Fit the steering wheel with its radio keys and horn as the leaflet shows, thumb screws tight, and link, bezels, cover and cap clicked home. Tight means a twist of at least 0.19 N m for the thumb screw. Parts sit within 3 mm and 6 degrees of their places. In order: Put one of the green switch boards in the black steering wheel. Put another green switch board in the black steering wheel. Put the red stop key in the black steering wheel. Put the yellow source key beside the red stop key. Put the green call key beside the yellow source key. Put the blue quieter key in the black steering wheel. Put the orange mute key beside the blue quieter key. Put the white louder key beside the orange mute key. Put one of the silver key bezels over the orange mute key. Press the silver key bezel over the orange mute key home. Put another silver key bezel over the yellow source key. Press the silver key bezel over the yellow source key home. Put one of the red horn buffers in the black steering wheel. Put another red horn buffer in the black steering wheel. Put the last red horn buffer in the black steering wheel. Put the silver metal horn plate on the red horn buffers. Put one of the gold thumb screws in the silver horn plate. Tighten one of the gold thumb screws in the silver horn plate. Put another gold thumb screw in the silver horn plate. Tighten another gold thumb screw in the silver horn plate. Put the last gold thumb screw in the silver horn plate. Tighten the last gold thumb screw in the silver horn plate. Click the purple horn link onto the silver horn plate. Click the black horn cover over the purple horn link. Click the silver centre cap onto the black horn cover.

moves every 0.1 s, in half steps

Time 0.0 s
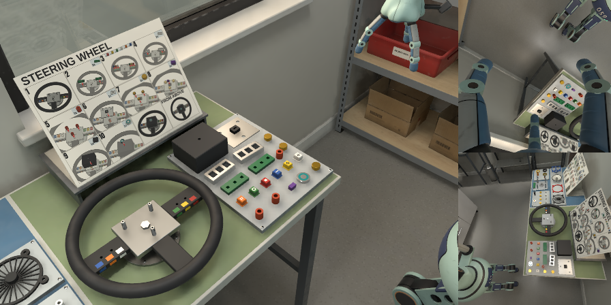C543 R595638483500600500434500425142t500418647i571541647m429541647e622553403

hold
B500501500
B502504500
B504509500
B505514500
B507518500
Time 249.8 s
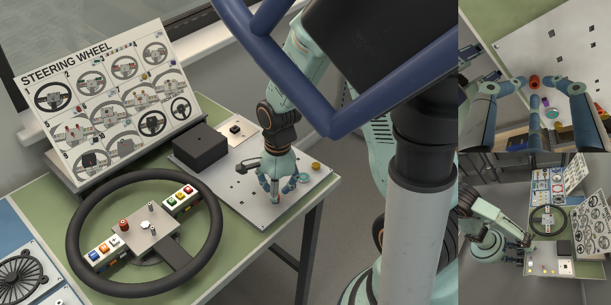C543 R519701423500600500519500598032t500476646i521512647m479512646e540563386

R500512500
R500512500
R500510500
R500508500
R500506500
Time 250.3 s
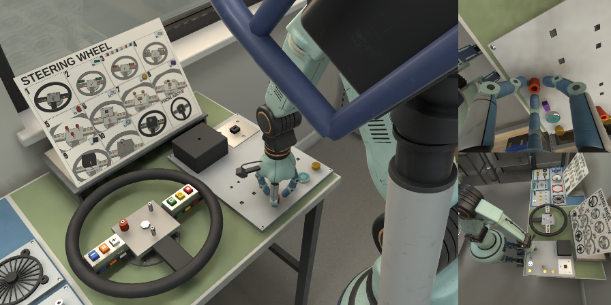C543 R519704423501600500519500598032t500476646i521512647m479512646e539564388

R500504500
hold
R500502500
hold
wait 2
Rt500504500i495497500m504498500
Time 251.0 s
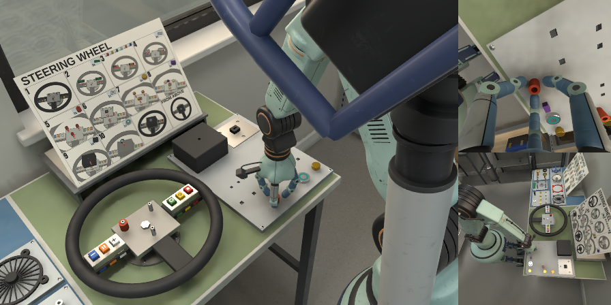C543 R519705423500600500519500598032t500476646i521512647m479512646e538565389

hold
Rt500504500m504498500
Rt500504500i495497500m504497500
Rt500504500i495497500m504497500
Rt500504500i495497500m504497500
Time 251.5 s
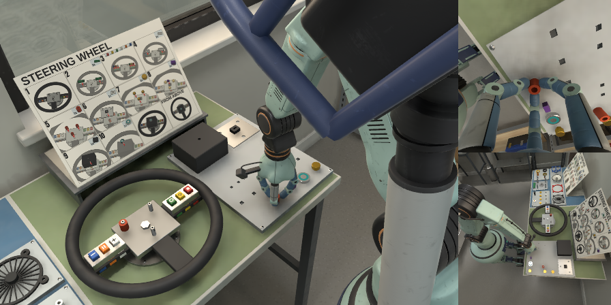C543 R519705423500600500519500598018t500482646i514508647m485509647e538565389

Rt500505500i495497500m504498500
Rt500502499i497498498m503499499
Rt500505497i492496495m507496496
Rt500506497i490494494m509495495
Rt500506497i491495495
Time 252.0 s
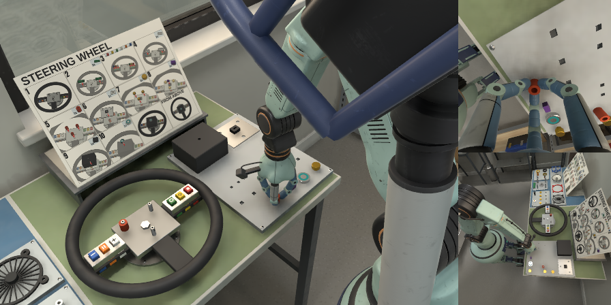C543 R519705423500600500519500598015t500484646i513507647m486507646e538565389

Rm508496496
hold
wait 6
R500496500
R500492500
R500486500
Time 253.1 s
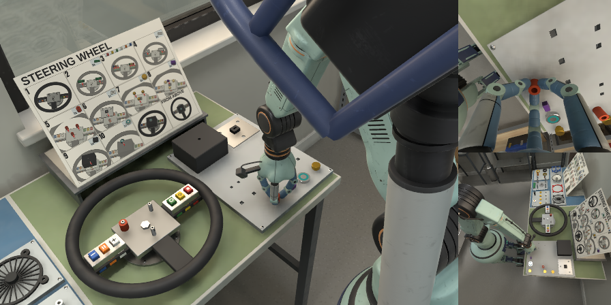C543 R519704423500600500519500598015t500484646i513507647m486507646e539564388

R500480500
R500472500
R499464499
R494458497
R490452495
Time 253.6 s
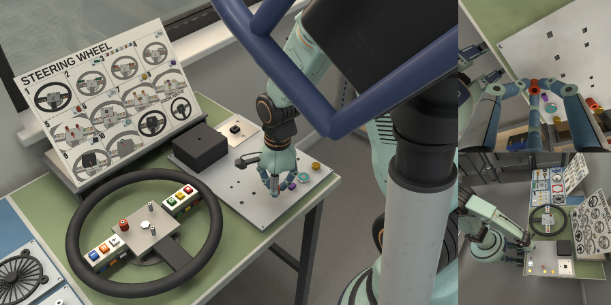C543 R518695423500600500519500598015t500484646i513507647m486507646e543560382

R483448494
R475448491500502500500
R457462483500510500500
R440480474499516501500
R428492469499520501500
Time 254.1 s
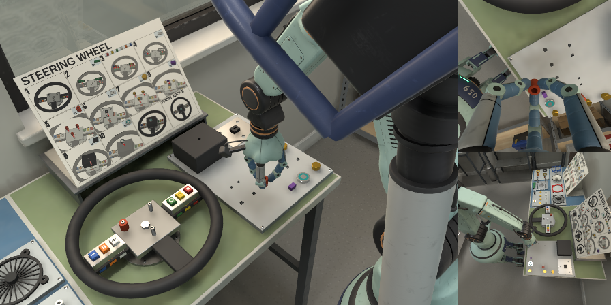C543 R508684419500600500526500597015t500484646i513507647m486507646e545557374

R421498467500520500500
R419500466500520500500
R416500466499522501500
R416500466499522501500
R416502466499522501500
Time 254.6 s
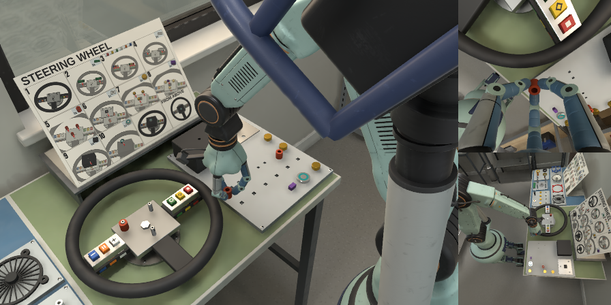C543 R487684410501600500544499590015t500484646i513507647m486507646e536560374

R416502466499520501500
R416500466499520501500
R418500464501520501500
R421502465501520501500
R428502469499518501500
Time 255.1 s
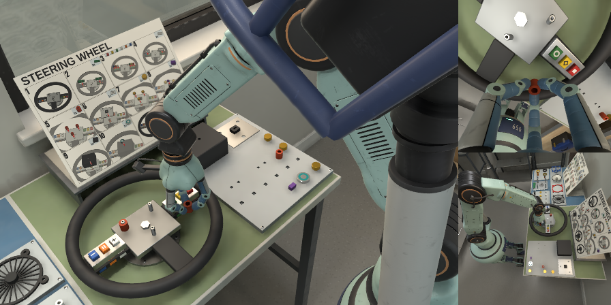C543 R464684401501600501561499580015t500484646i513507647m486507646e525565374

R434500474499518501500
R443498477499516501500
R450498478500512503500
R457500480500510500500
R465504486500508500500
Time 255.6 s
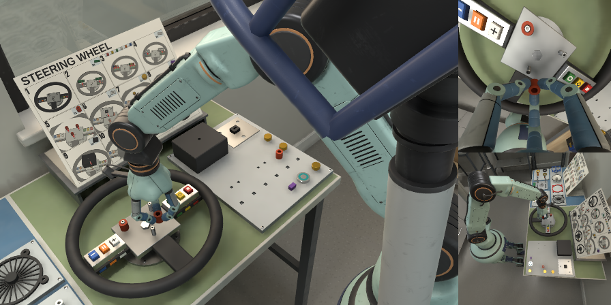C543 R449684394501600500571499571015t500484646i513507647m486507646e516570373

R478510491
R487514495500502503500
R496514498
R499508499
hold
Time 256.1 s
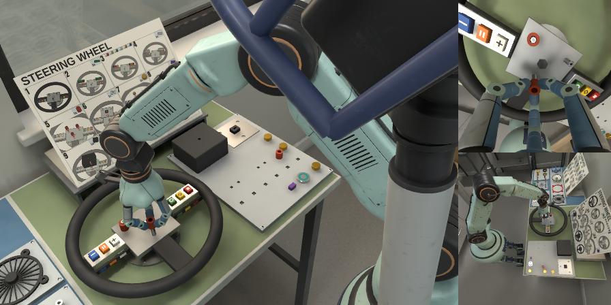C543 R446687393500600500572500569015t500484646i513507647m486507646e513573373

hold
hold
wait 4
R500502500501500499500i492495496m509497496
R500504500
R500506500
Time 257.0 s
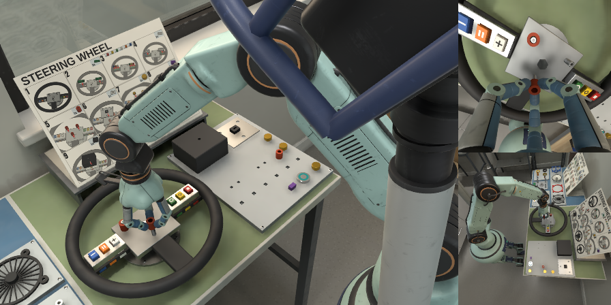C543 R446687393501600501572499569015t500484646i513507647m487508646e513573373

R500506500
R500506500
R500508500
R500508500
R500508500
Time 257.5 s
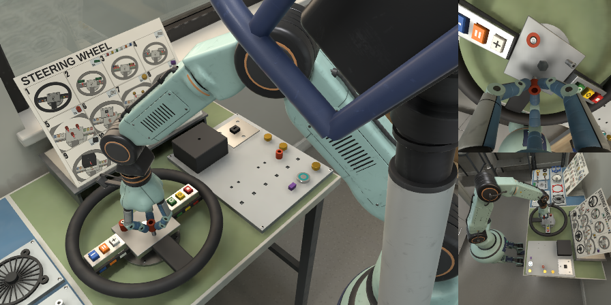C543 R446689393501600501572499569015t500484646i513507647m487508646e512574373

R500508500
R500508500
R500506500
R501506501
R501508501
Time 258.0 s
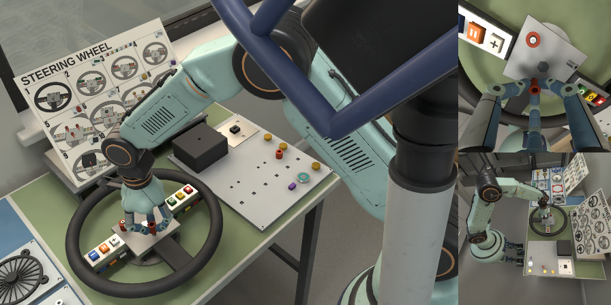C543 R446691393501600501572499569015t500484646i513507647m487508646e511575373

R500508500m508495496
R500508500
R500508500
R500508500
R500508500
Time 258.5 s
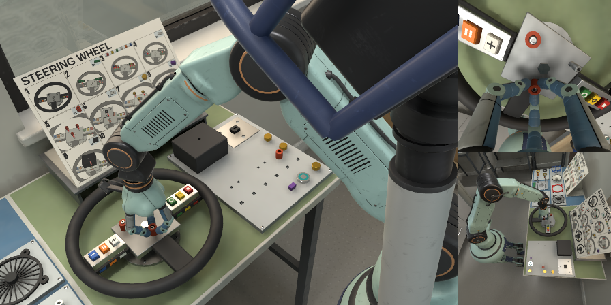C543 R446693393501600501572499569015t500484646i513507647m487508646e510575374

R500508500
R500506500i491496496m508496496
R500504500
hold
Rt500504498i492497496m506496496
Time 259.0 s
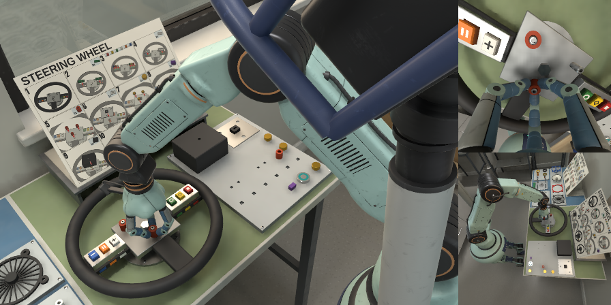C543 R446695393501600501572499569015t500484646i513507647m487508646e510576374

Rt500503499i493498497m505497497
hold
Ri494497497
hold
hold
Rt500502499i497499499m503499499
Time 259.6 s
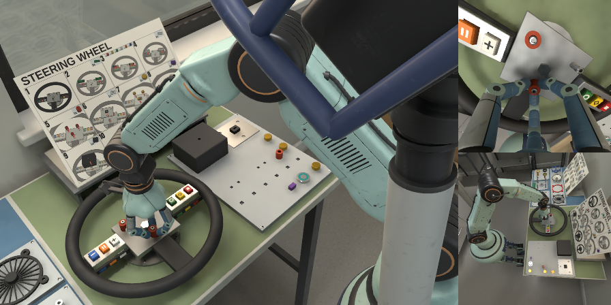C543 R446695393501600501572499569015t500484646i513507647m486507646e510576374

Rt500501500i500501500m501500500
Rt500498500i502501500m498501500
Rt500495500i504502500m496502500
Rt500492500i508505500m494504500
Rt500494500i507504500
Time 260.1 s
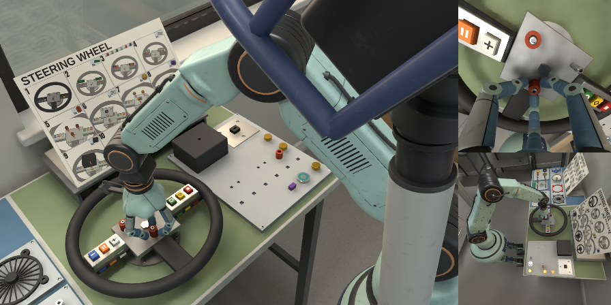C543 R446695393501600501572499569027t500477647i518511647m481510646e510576374

Rt500497500
Ri502501500
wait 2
R500496500
R500490500
R500480500
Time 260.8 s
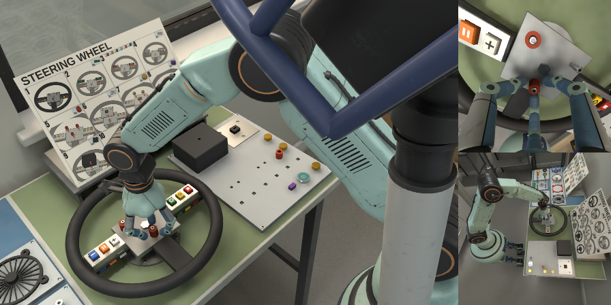C543 R446694393501600501572499569032t500476646i521512647m479512647e510576374

R501470501
R510468510499498499500
R523474522
R544486541500494500500
R559494554500492500500
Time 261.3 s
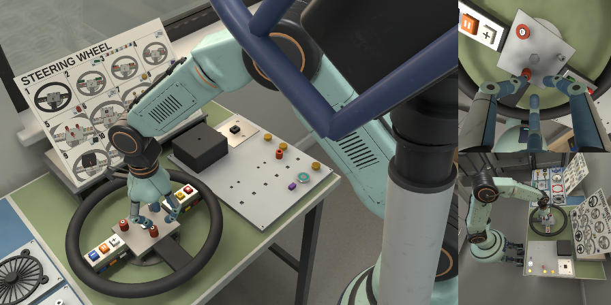C543 R451687398501600500571499571032t500476646i521512647m479512647e516571375

R567500560500492500500
R569500562500490500500
R567500560501490499500
R569500562501492499500
R566500559500492500500
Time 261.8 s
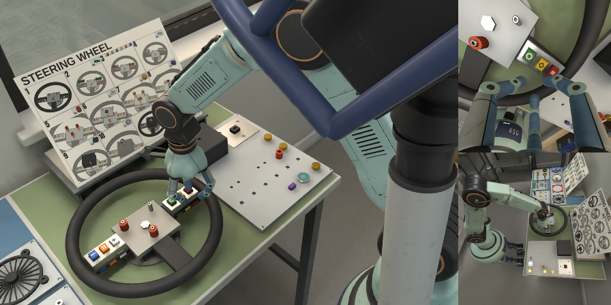C543 R469687414500600500565500576032t500476646i521512647m479512647e525567380

R566500559500490500500
R564500560501490499500
R566500562501492499500
R567502560500492500500
R567502560500492500500
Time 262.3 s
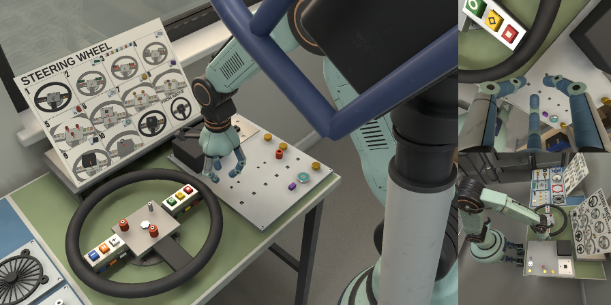C543 R487687431500600500558500582032t500476646i521512647m479512647e532565385

R566502562501492499500
R567502560500490497500
R566500559501490499500
R564500560501492499500
R563500559500492500500
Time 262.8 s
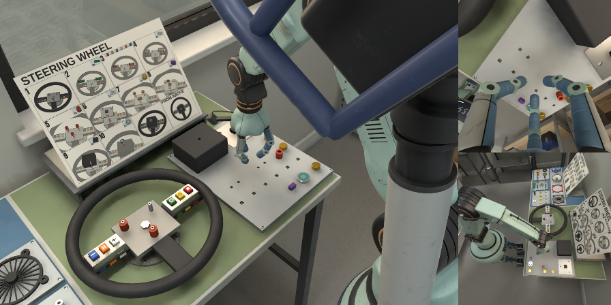C543 R505687447500600500551500586032t500476646i521512647m479512647e538566392

R564502560500492500500
R564506558501492499500
R559514552501492499500
R547528541501494499500
R532540528
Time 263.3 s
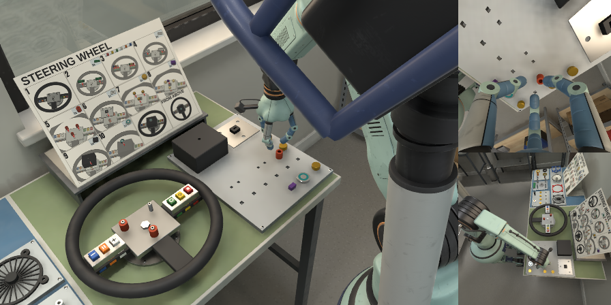C543 R520689461500600500545500589032t500476646i521512647m479512647e543570400

R521542519
R514536512
R507526507
R504518504
hold
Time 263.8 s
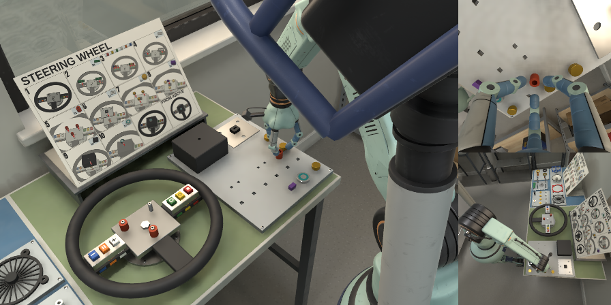C543 R524699465500600500544500590032t500476646i521512647m479512647e542575406

hold
hold
hold
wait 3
R500504500
R500508500
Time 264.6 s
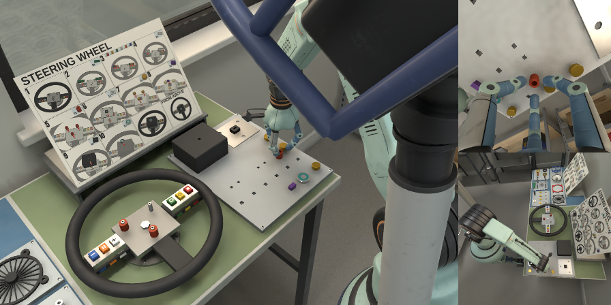C543 R525700465500600500544500590032t500476646i521512647m479512647e542575406

R500510500
R500512500
R500514500
R500512500
R500510500
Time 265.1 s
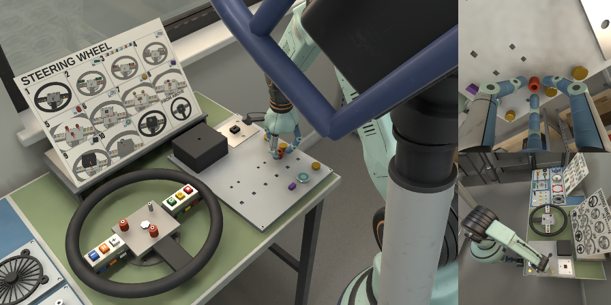C543 R525703465500600500544500590032t500476646i521512647m479512647e542576408

R500508500
R500506500
R500504500
hold
R500502500
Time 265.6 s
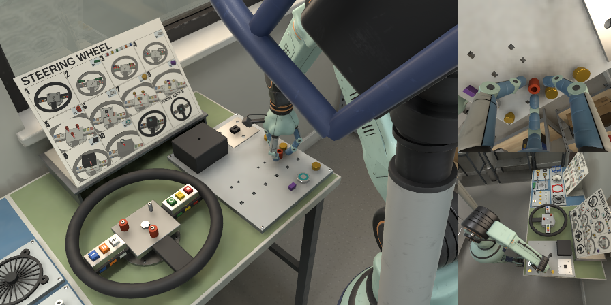C543 R525704465500600500544500590032t500476646i521512647m479512647e541577409

hold
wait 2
Rt500505500i495497500m504498500
hold
Rt500505500i495497500m504498500
Rt500505500i495497499m504498500
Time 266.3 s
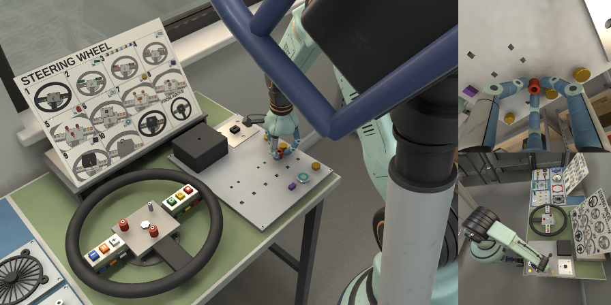C543 R525704465500600500544500590025t500480646i517510647m482510647e541577409

Rt500505500i495497499m504498500
Rt500505500i495497500m504497500
Rt500503500i496497500m505497500
Rt500502499i498498499m503498499
Rt500505497i493496496m507496496
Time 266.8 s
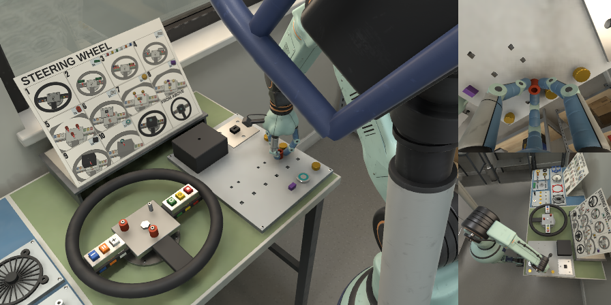C543 R525704465500600500544500590016t500484647i514508648m486508648e541577409

Rt500507496i491495494m509495494
Rt500506497i493496496m507496496
Rt500504498i495497497m505497497
hold
hold
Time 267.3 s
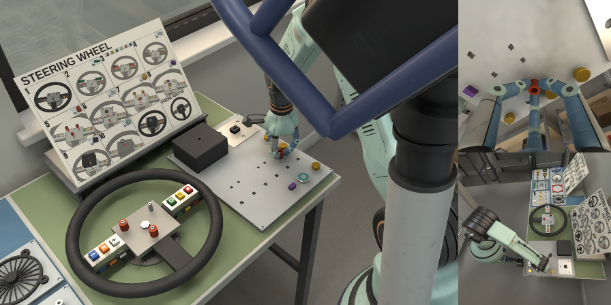C543 R525704465500600500544500590015t500485646i513508646m486508646e541577409

hold
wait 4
R500496500
R500492500
R500486500
R500480500
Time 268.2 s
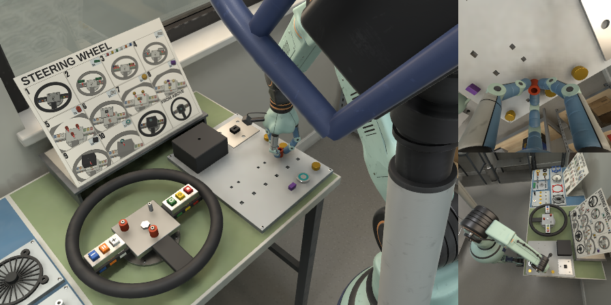C543 R525702465500600500544500590015t500485646i513508646m486508646e542576408

R500470500
R499464499
R496458496
R492452494
R486446491
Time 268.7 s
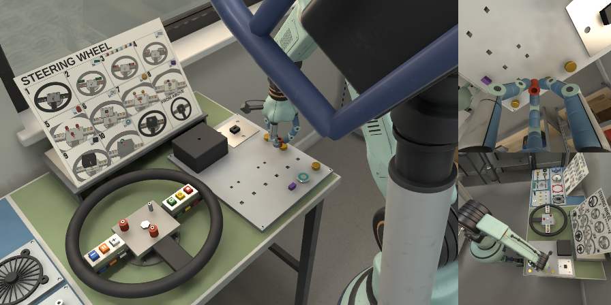C543 R523691464500600500544499590015t500485646i513508646m486508646e543571402

R476448486
R458462476500504500500
R443478465500508500500
R432492457497508500500
R425498452499510501500
